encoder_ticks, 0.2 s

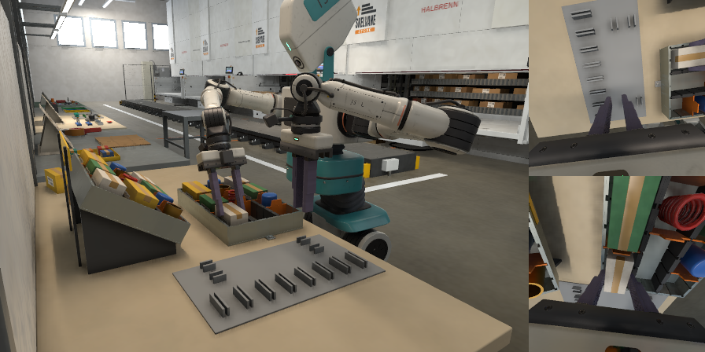R joints 102 0 -106 79 -65 57 -25, 435 154 915, -4 37 -93, -99 -12 0, 52. L joints 100 83 -82 123 101 -105 -132, 337 372 987, 0 0 -100, 12 -99 0, 24. Torso joints 329. Base. Camera 747 1058 1259, -40 -88 -25, -91 41 1
3213,2048,847,2946,1306,2700,1763,52,3187,2994,1117,3442,3198,858,544,24,329,0,0,2048

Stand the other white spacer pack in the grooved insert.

3211,2048,846,2946,1304,2699,1763,67,3187,2994,1117,3442,3197,858,544,24,329,0,0,2048
